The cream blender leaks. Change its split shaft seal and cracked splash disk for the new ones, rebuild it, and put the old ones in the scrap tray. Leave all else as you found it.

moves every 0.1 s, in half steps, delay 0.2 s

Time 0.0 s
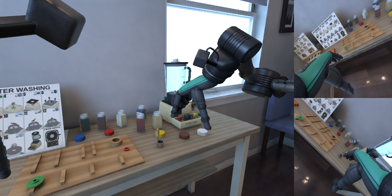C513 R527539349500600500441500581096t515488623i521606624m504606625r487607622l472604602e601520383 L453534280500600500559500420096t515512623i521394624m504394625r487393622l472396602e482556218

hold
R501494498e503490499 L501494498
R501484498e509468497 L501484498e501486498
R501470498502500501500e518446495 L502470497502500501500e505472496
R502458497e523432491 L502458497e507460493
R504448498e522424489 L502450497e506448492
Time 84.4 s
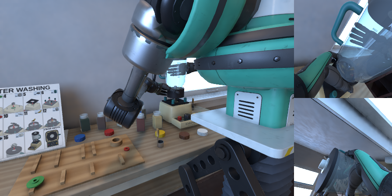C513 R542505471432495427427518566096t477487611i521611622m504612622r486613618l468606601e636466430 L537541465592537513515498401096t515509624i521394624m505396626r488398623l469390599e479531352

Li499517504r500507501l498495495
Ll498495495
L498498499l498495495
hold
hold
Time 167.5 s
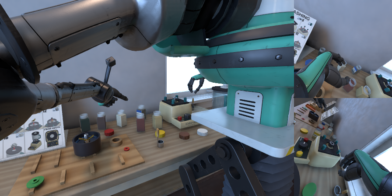C513 R573546486474596502404474506010t515535624i521559625m504560625r488560622l473562609e633453428 L471534407554550568578501437044t515482624i524424625m506422625r490460566l479460559e457501275

L552490548488520514500e438466583
L545490543489516512500e458486575
L539490542489516512500e481522562
L542488541492516512500e501550559
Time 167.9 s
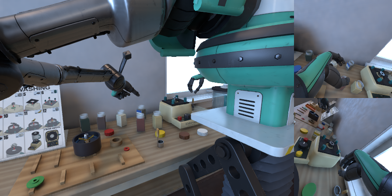C513 R573546486474597502404474506010t515535624i521559625m504560625r488560622l473562609e633453429 L482533417557561555568502427048t515484624i524422625m506421626r490460566l479461560e445495291

L552488551489518512500e511570576
L568488564487522515500e516578603
L578486571485528519500
L579486572484530520500
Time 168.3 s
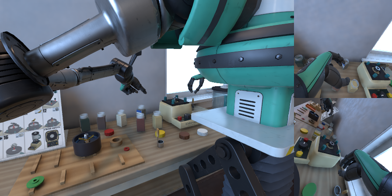C513 R573546485474596502404474506010t515535624i521559625m504560625r488560622l473562609e633452428 L492531427557570543558502419048t515484624i524422625m506421626r490460566l479461560e446508307

L574486565487528523500
L568488559490524525500
L564492551492524526500
L561492549493524527500
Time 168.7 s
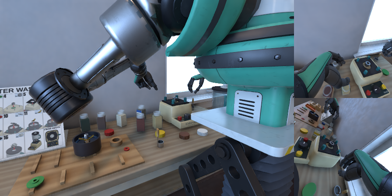C513 R573546486474597502404474506010t515535624i521559625m504560625r488560622l473562609e633453428 L507530439552582524541501409048t515484624i524422625m506421626r490460566l479461560e452516333

L556496546495522528500
L555496543495522528500
L554496542494522530500
L555498543494522530500
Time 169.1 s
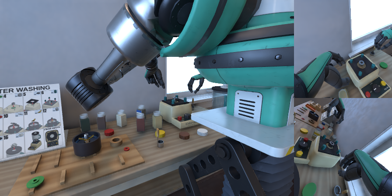C513 R573546486474597502404474506010t515535624i521559625m504560625r488560622l473562609e633453428 L518529448538592512525502403048t515484624i524422625m506421626r490460566l479461560e459514352

L553500544495522528500
L549504541495522528500
L546510539495522528500
L546518536496520527500
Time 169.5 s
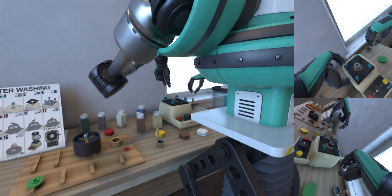C513 R573546486474596502404474506010t515535624i521559625m504560625r488560622l473562609e633453428 L528530457520598503508501400048t515484624i524422625m506421626r490460566l479461560e469509368

L541532533498514520500
L534542528501508516500e536492525
L525544520502504511500
L518536512503502507500
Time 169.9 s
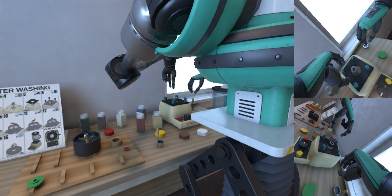C513 R573546486474596502404474506010t515535624i521559625m504560625r488560622l473562609e633453428 L536536464505600499497499400048t515484624i524422625m506421626r490460566l479461560e478505376

L510528507502502504500
L507516505
L502508504
L502502501500500500500
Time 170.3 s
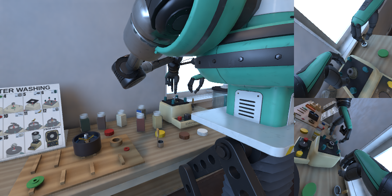C513 R573546486474596502404474506010t515535624i521559625m504560625r488560622l473562609e633453429 L538542466501600500496500400048t515484624i524422625m506421626r490460566l479461560e481506377

L500500500
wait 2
L500502500t500497500i500503500m500503499
L501504498t500492500i500504500m500505499r500500499l500500499
L501512498t500498500i500502500m500502500r499500500l500501500
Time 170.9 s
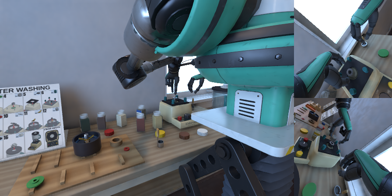C513 R573546486474596502404474506010t515535624i521559625m504560625r488560622l473562609e633453429 L538543466501600500496500400047t515484624i524422625m506422625r490460566l479461560e482506377

L501516498t501492499i500504499m500504499r500500499l500500499
L501524498t500502500i501500500m500499500r500500501l501500500
L502526497i500499500m500499500
L502530497
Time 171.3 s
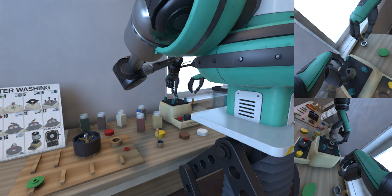C513 R573546486474596502404474506010t515535624i521559625m504560625r488560622l473562609e633453429 L538546466501600500496500400036t515477624i524426625m506426624r490460566l479461559e482507377

L501528498502500501500
L500526500
L503520499r500500499
L503514499
